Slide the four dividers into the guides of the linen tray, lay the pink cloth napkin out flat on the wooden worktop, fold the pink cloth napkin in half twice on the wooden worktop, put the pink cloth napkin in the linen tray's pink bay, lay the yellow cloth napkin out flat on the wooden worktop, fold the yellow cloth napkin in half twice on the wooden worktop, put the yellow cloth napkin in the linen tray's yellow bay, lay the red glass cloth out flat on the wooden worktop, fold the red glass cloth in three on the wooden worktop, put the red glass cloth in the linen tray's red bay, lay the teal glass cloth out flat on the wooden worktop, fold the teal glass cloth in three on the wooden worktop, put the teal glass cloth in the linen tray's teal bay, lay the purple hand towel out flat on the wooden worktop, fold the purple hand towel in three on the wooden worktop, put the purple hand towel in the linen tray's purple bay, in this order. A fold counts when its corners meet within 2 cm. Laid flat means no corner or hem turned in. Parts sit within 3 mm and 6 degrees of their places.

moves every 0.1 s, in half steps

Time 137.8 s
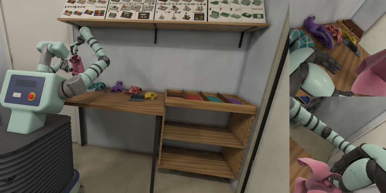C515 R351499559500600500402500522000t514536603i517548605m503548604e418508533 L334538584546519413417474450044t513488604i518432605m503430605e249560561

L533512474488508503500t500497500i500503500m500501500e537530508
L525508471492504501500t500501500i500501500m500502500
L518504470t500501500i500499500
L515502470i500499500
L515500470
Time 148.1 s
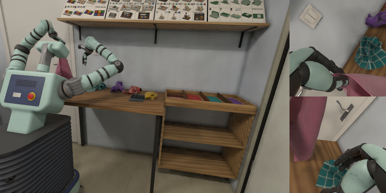C515 R373516554483599497449494586048t513509604i518570605m503569605e449516512 L322492566499600502460501408000t516464605i518456606m504467602e255495544

R512514497493516525500
R510512497493516527500
R510512497495516527500
R510514497493516527500e525530473
R510514497493514525500
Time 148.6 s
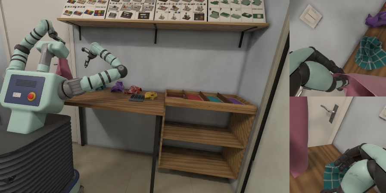C515 R375520554458591496465488593048t513509604i518570605m503569605e457523503 L322492566499600502460501408000t516464605i518456606m504467602e255495544

R512514497493514525500
R512514497495516527500
R510514497495516527500
R509516495493514527500
R512516497493514525500
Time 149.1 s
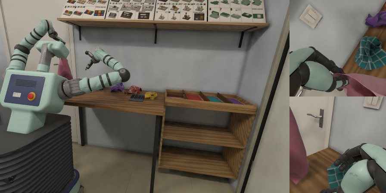C515 R378525554436577499482486597048t513509604i518570605m503569605e463527490 L322492566499600502460501408000t516464605i518456606m504467602e255495544

R512516497493516525500
R510514497495516527500
R510514497495516527500
R509514495493516525500
R509516495493514525500
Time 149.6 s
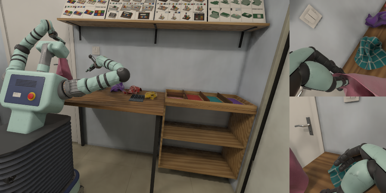C515 R380529554420559506500490600048t513509604i518570605m503569605e463523473 L322492566499600502460501408000t516464605i518456606m504467602e255495544

R509516495495514525500
R507512495496512521500
R505506495498508514500
R502502498497504508500
hold
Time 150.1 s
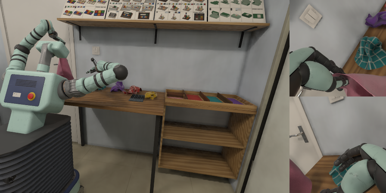C515 R382532553412545512511495599048t513509604i518570605m503569605e461519465 L322492566499600502460501408000t516464605i518456606m504467602e255495544

hold
R500496496
hold
hold
hold
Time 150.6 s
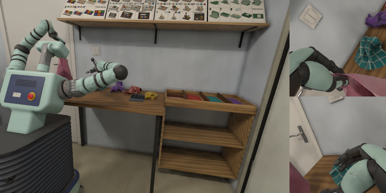C515 R382532553412545512511495599048t513509604i518570605m503569605e461519465 L322492566499600502460501408000t516464605i518456606m504467602e255495544

hold
R498498498
hold
R498496498
hold
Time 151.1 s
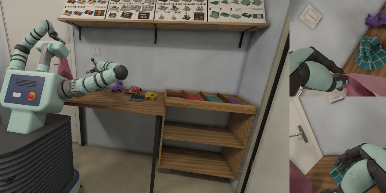C515 R382532553412545512511495599048t513509604i518570605m503569605e461519465 L322492566499600502460501408000t516464605i518456606m504467602e255495544

hold
hold
hold
hold
hold
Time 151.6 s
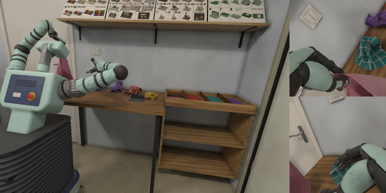C515 R382532553412545512511495599048t513509604i518570605m503569605e461519465 L322492566499600502460501408000t516464605i518456606m504467602e255495544

hold
hold
hold
hold
hold
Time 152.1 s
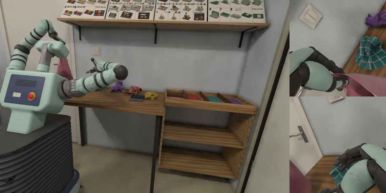C515 R382532553412545512511495599048t513509604i518570605m503569605e461519465 L322492566499600502460501408000t516464605i518456606m504467602e255495544

hold
hold
hold
hold
hold
hold
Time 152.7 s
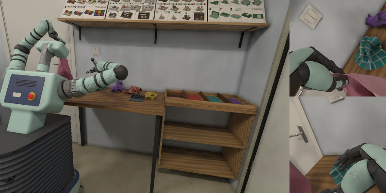C515 R382532553412545512511495599048t513509604i518570605m503569605e461519465 L322492566499600502460501408000t516464605i518456606m504467602e255495544

hold
hold
hold
hold
hold
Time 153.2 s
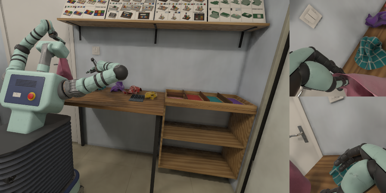C515 R382532553412545512511495599048t513509604i518570605m503569605e461519465 L322492566499600502460501408000t516464605i518456606m504467602e255495544

hold
hold
hold
hold
hold
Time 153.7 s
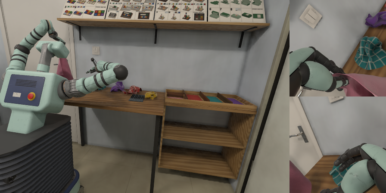C515 R382532553412545512511495599048t513509604i518570605m503569605e461519465 L322492566499600502460501408000t516464605i518456606m504467602e255495544

hold
hold
hold
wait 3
R481498496500496502500i500499500
R461498497498492504500t500502500i500498500m500499500
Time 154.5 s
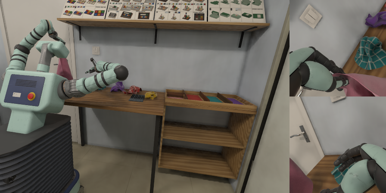C515 R379532553411544510509496600048t513509604i518569605m503569605e462520467 L322492566499600502460501408000t516464605i518456606m504467602e255495544

R447496496499486508500t500506500i500497500m500498500
R439496495497482510500t500503500i500498500
R433498494497480510500t500504500i500497500m500498500
R429498492497480510500t500509499i500493499m500496499e497548595
R429498492497480512500t500502500i500498500m500499500e487540592
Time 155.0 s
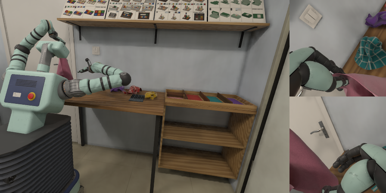C515 R361532552407536493492498600035t513517604i518563605m503565605e464532489 L322492566499600502460501408000t516464605i518456606m504467602e255495544

R429498494497478512500t500507499i500495499m500497499
R431498494497478510500t500497500i500501500m500499500
R433496494497482510500m500498500
R439498491497486508500t500497501i500501501
R446498490499488506500
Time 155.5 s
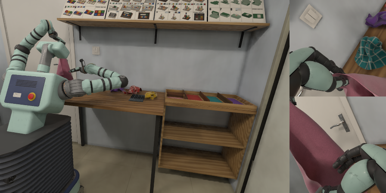C515 R343532550407527475474500597035t513516604i518563605m503563605e457541511 L322492566499600502460501408000t516464605i518456606m504467602e255495543

R457500491
R465504490500498502500
R471506489
R473506489
R471506489
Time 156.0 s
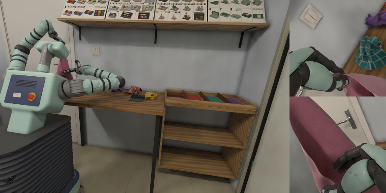C515 R334534548407525473472499596035t513516605i518563606m503563605e451544520 L322492566499600502460501408000t516464605i518456606m504467602e255495543

R471506489
R473504489
R472504487
R476504489
R483502492
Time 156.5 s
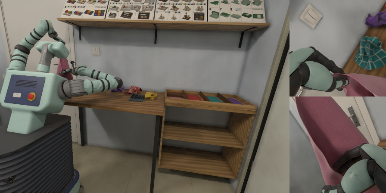C515 R327536546407525473472499596035t513516605i518563606m503563605e445547527 L322492566499600502460501408000t516464605i518456606m504467602e255495543

R489500495
R496498497
hold
hold
Rt500505500i500494500m500496501
hold
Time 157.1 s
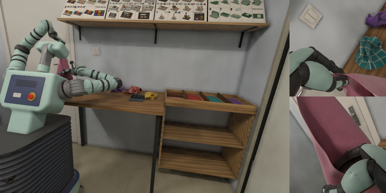C515 R327536545407525473472499596030t513518605i518560606m503561605e443548529 L322492566499600502460501408000t516464605i518456606m504467602e255495543

Rt500505500i500493500m500495500
Rt500505500i500493500m500494500
Rt500504500i500493500m500494500
Rt500504500i500493500m500494500
Rt500504500i500493500m500494500
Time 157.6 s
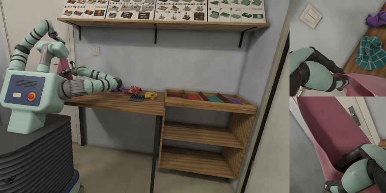C515 R327536545407525473472499596014t513524605i518550606m503553606e443548528 L322492566499600502460501408000t516464605i518456606m504467602e255495543

Rt500505500i500493500m500494500
Rt500505500i500493499m500494500
Rt500505500i500492498m500494500
Rt500505500i500494498m500494500
Rt500505500i500496499m500494500
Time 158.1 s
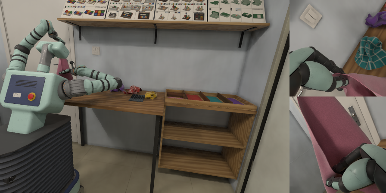C515 R327536545407525473472499596000t513530605i518541605m503545606e443548528 L322492566499600502460501408000t516464605i518456606m504467602e255495543

Rt500506499m500494499
Rt500507499m500495499
Rt500507498m500497498
Rt501515495i498491496m501494497
Rt502522491i498486494m501492496
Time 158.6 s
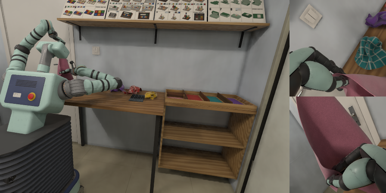C515 R327536545407525473472499596000t513533605i517541605m503540606e443548528 L322492566499600502460501408000t516464605i518456606m504467602e255495544

Rt502524490i498485493m501491496
R506494497502502496500t502523490 L500498496
R514492496501502490500m502493496 L499502492
R520488496502502484500 L499504488498500500500
R526484495505502477500 L497504488
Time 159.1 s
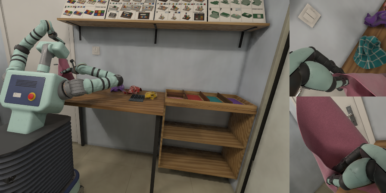C515 R330535545409534475474500597000t514533605i518541605m503538605e446542526 L321493564499600501460500408000t516464605i518456606m504467602e254495543

R530480494507502473500 L495506489
R532480496507502471500 L495506489
R532480496505504471500 L495506489
R532480494505504471500 L494508487
R530482494507502471500 L494508487
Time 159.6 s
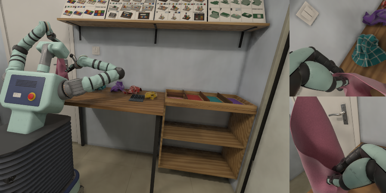C515 R340531545421558481477502597000t514534605i518541605m503538605e450527517 L320496562499600501460500408000t516464605i518456606m504467602e251496543

R530482494507502471500 L494506487
R530480494505502471500 L494506487498500498500
R530478494505502471500 L496508486
R530478496507504471500 L496508486
R530476496507504471500 L496508486
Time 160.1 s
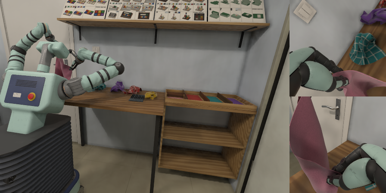C515 R349527544439578486480502598000t514534605i518541605m503538605e449518513 L319499559500600500460500408000t516464605i518456606m504467602e249497542

R528474495505502471500 L498508486
R526472497505502471500 L502510486
R524470499507502471500 L502512486
R522470499507504471500 L500512486
R522470499505504471500 L500510486
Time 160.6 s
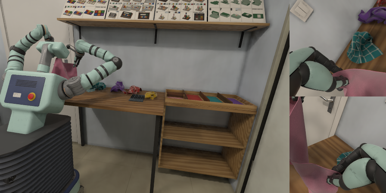C515 R356521544460591491483502599000t514534605i518541605m503538605e446509510 L319503556500600500460500408000t516464605i518456606m504467602e247498542

R524470497505504471500 L502510486
R526470495507502473500 L502512486e501510510
R526470497507502473500 L500512486
R524472497507504471500 L500512486
R522472495507504471500 L502510486
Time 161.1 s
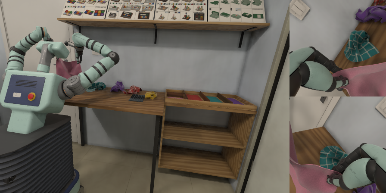C515 R364513544485599497486501599000t514534605i518541605m503538605e441500508 L320507552500600500460500408000t516464605i518456606m504467602e246499542

R520474496505502475500 L503508488
R518478496504502481500 L503506490
R512486497503502488500 L501504492
R504492498
hold
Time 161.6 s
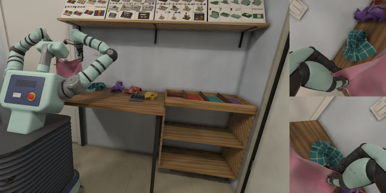C515 R369509544500600500488500599000t514534605i518541605m503538605e438495506 L320509550500600500460500408000t516464605i518456606m504467602e246499542

hold
hold
hold
hold
L498498498
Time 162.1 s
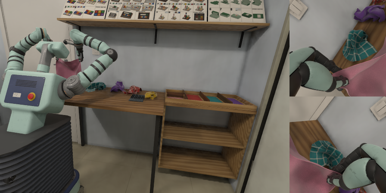C515 R369509544500600500488500599000t514534605i518541605m503538605e438495506 L320509550500600500460500408000t516464605i518456606m504467602e246499542

hold
hold
hold
hold
hold
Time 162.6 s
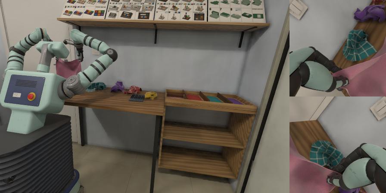C515 R369509544500600500488500599000t514534605i518541605m503538605e438495506 L320509551500600500460500408000t516464605i518456606m504467602e246499542

hold
hold
hold
hold
hold
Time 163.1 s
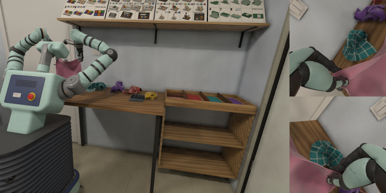C515 R369509544500600500488500599000t514534605i518541605m503538605e438495506 L320509551500600500460500408000t516464605i518456606m504467602e246499542

hold
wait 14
B500499500
B498493500
B495483500
B492473500
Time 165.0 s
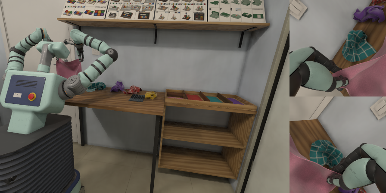C515 R369509544500600500488500599000t514534605i518541605m503538605e441495504 L321509550501600499460500408000t516464605i518456606m504467602e249499541

B489463501
B486454501
B484448500
B483443500
R500498498 B482439501
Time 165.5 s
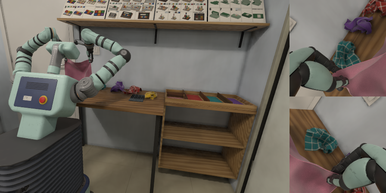C515 R396509531500600500488500599000t514534605i518541605m503538605e466495493 L347509537500600500460500408000t516464605i518456606m504467602e273499529

B482438501
B482438500
B482440500
B483444501
B485449501
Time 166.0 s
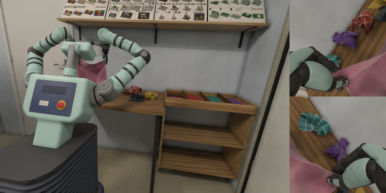C515 R428509516500600500488500599000t514534605i518541605m503538605e497495478 L379509522500600500461500408000t516464605i518456606m504467602e304499514

B487457500
B490466500
B493475500
B496486500
hold
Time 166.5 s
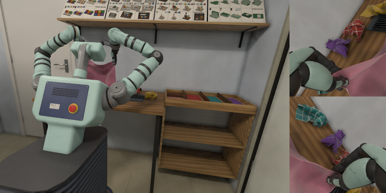C515 R444509508500600500488500599000t514534605i518541605m503538605e512495471 L395509515500600500461500408000t516464605i518456606m504467602e320499506

hold
hold
hold
hold
hold
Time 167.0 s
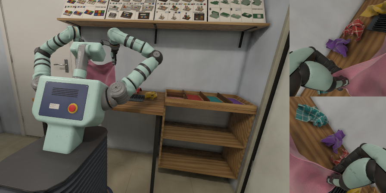C515 R443509509500600500488500599000t514534605i518541605m503538605e512495471 L394509515500600500461500408000t516464605i518456606m504467602e320499506

hold
hold
hold
R500498498 L500498498
R502510502500502500500 L500510502
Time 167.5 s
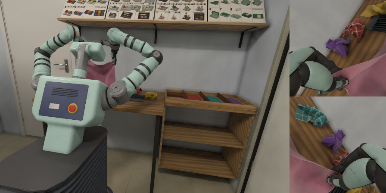C515 R443509509500600500488500599000t514534605i518541605m503538605e512495471 L394509515500600500461500408000t516464605i518456606m504467602e320499506

R505524505 L499522508500498500500
R505532511500504500500 L498532514500494500500
R504536516500506500500 L496538517500494500500
R504540520500508498500 L494542521500496500500
R505540522498506498500 L497542525500496500500
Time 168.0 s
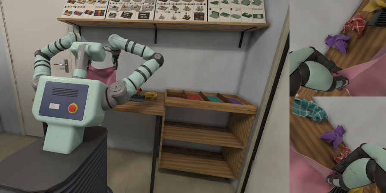C515 R444519513500600500492500600000t514534605i518541605m503538605e515499473 L394519520500600500464500407000t516464604i518456606m504467602e317505509

R505538528496504500500 L502540530498494500500
R508538533496504500500 L506540534494494503500
R506538536494504501500 L506538536494496503500e510538529
R506536536494504501500 L506538536494496501500
R504536534494504501500 L505538540494496501500
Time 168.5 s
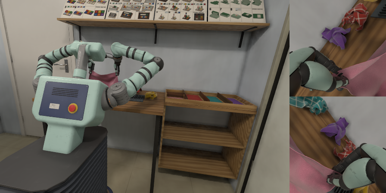C515 R446530522500600495496505600000t514534605i518541605m503538605e515505478 L395531529499600495469495405000t516463604i518456606m504467602e318513515

R504538534492502501500 L505536540492498501500
R504538536490502501500 L505536538490498501500
R507538537490502501500 L505536538490498501500
R505538538490502501500 L507538537490498501500
R505540538490502501500 L506538536490498501500
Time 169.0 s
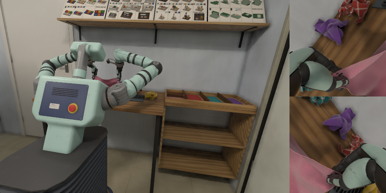C515 R447542533499599485498515599000t514534605i518541605m503538605e515512485 L396542541498599485471485406000t516463604i518456606m504467602e321522520

R505538538490502501500 L504538536492498501500
R505536538492502501500 L504538536492500503500
R504536536492502501500 L505536538490498503500e520540520
R506536536490502501500 L507534537490498501500
R507534537486502502500 L507534537486498502500
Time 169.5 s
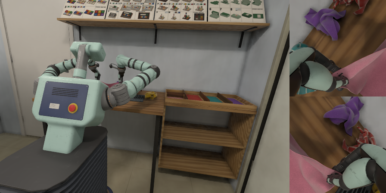C515 R449553543497597475500525597000t514535605i518541605m503538605e512519491 L398553551496597475472475407000t516463604i519456606m504467602e325531524

R507534537482502502500 L507534537482498504500
R507534539480502502500 L505534540482498504500
R505534540480502502500 L505534542482498502500
R505534540480502502500 L505534540480498502500
R505534540482502502500 L507534539480498504500
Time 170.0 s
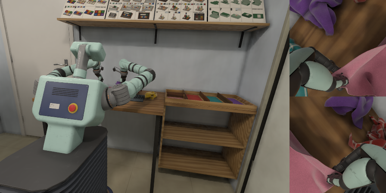C515 R450562553495591458501542591000t514535605i518541605m503538605e505525499 L399562562494591459475459413000t516463604i519455606m504467602e333536528

R507534541482502502500 L509534539480498504500
R509532543480502502500 L507534539482498504500
R507528543484502500500 L505530542484498504500
R505524546488502499500 L505524544486498504500
R505520544490502499500 L505518544490498503500
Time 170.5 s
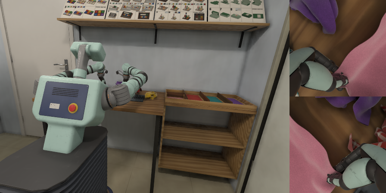C515 R452572567492581441501559581000t514535605i518541605m503538605e491532508 L401572575491580441479440423000t516462604i519455606m504467602e348540531

R505516542490502499500 L505516542492498503500
R504510534494502501500 L506510536494498501500
R505508522498500500500 L505506528
R505504507500500498500 L503502510500500502500
L500498496
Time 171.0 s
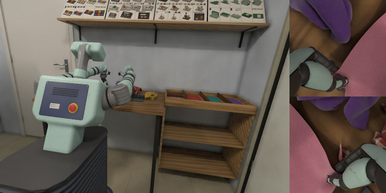C515 R454576576490576436502564577000t514535605i518541605m503538605e467535513 L403576584491576436480435426000t516462604i519455606m504467602e372537528

hold
hold
hold
hold
hold
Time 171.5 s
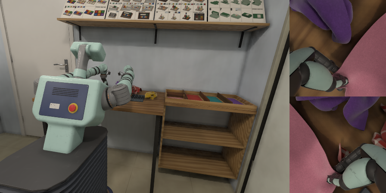C515 R454576577491577436502564577000t514535605i518541605m503538605e466535513 L403576585491576436481436426000t516462604i519455606m504467602e374536527

R500496486
hold
hold
hold
hold
R501500492502500500500t501519492i498487494m501496498 L497498490502500500500t499484492i497518492m500499500e479514509
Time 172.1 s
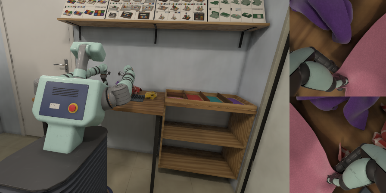C515 R454576576491577436502564577000t514535605i518541605m503538605e468535513 L403576585491577436481436426000t516462604i519455606m504467602e375536527

R502502498504500500500t500512496i499493497m501500499 L497500492506500499500t498491496i498512495m500496501e459520515
R504500502510500499500t499498499i499505499m500510500 L494500497512500499500t497505500i499499499m499487503
R504496502518500498500t498499500i499502500m500506500 L492498501518500496500t497503501i499501499m500490503
R508496499524500497500t498492500i499506499m500511501 L496494502524502495500t497510501i499496498m500483503
R510490503528498497500t499494501i499503499m500507501 L497488504528502495500t497507501i499499498m500489502
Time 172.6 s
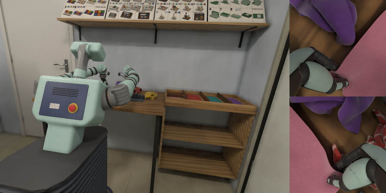C515 R455576579493584446503554584000t513533604i518546606m503546605e480534511 L402576587492585448479447418000t514467605i518453606m504455605e358541531

R508482503530496498500t500491500i500508499m500509500 L493484505530502494500t498510500i499493499m500486501
R506478501530496500500t500497500i500503500m500502500 L491478505529504492500t500503500i500497501m500497501
R508472499530496498500t500494500i500507501m500505500 L490474501527506493500t500506500i500493501m500496500
R509466495530494498500t500497500i500503501m500502500 L489468495527506493500t501502500i500497501m500500499
R512456482528490499500t500492500i500508500m500508500 L486456486527508493500t501508500i500492500m500494499
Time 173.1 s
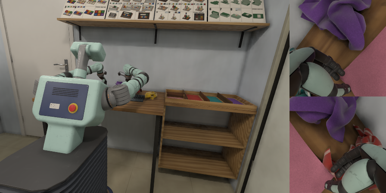C515 R458571581497596473500527596018t513525604i517555605m503554605e497531505 L400571589495596473473473408018t512475605i517446606m504445605e342542531

R510446469528488499500t500498500i500501500m500502500 L483444476528512495500t500502500i500499500m500499500
R511440460528488499500t500494500i500506500m500506500 L480440464526514495500t500506500i500495500m500495501
R513442456524488499500t500498500i500502500m500502500 L475440459523514493500t500502500i500499500m500499500
R514446450518486500500t500495500i500505500m500505500 L470446453520514496500t500505500i500494500m500495500
R515454442512486501500 L467452448512514497500t500504500
